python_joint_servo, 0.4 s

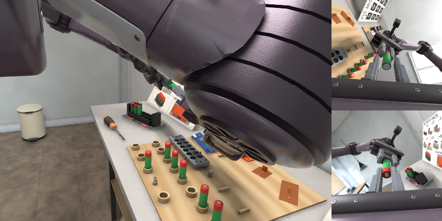R joints 55 47 -96 89 19 53 96, 473 -3 225, 0 98 17, 85 9 -51, 17. L joints 65 59 -92 100 -11 44 -65, 478 50 238, 0 -98 -17, -50 -15 85, 30. Torso joints 840. Base. Camera 118 -520 389, 49 81 -34, 86 -50 5
right.servo_j([0.954, 0.820, -1.671, 1.551, 0.340, 0.926, 1.683])
right.gripper.move(0.017)
left.servo_j([1.141, 1.032, -1.599, 1.740, -0.200, 0.775, -1.129])
left.gripper.move(0.030)
torso.move(0.840)
base.move(0.000, 0.000, 0.000)

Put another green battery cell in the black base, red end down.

right.servo_j([0.953, 0.820, -1.670, 1.551, 0.340, 0.927, 1.684])
right.gripper.move(0.000)
left.servo_j([1.140, 1.033, -1.599, 1.742, -0.200, 0.774, -1.128])
left.gripper.move(0.000)
